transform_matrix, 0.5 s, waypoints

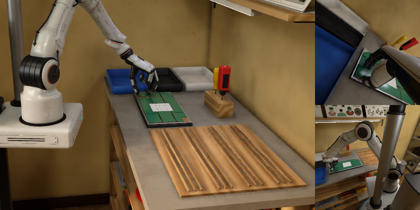R 429 534 47, 1 -1 -100, 99 11 1, 33, tips 20 39 177, 34 91 178, 9 96 178, -14 60 80, -31 60 72. Base. Camera 444 -1566 726, 3 94 -34, 100 -2 3
matrix: -0.106 0.994 0.007 0.429 0.994 0.106 -0.006 0.534 -0.007 0.006 -1.000 0.047; gripper: 0.033; thumb: 0.020 0.039 0.177; index: 0.034 0.091 0.178; middle: 0.009 0.096 0.178; ring: -0.014 0.060 0.080; little: -0.031 0.060 0.072
base: 0.000 0.000 0.000

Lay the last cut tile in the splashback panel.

matrix: -0.106 0.994 0.007 0.429 0.994 0.106 -0.006 0.534 -0.006 0.006 -1.000 0.044; gripper: 0.019; thumb: 0.023 0.057 0.172; index: 0.033 0.083 0.175; middle: 0.008 0.087 0.175; ring: -0.014 0.060 0.079
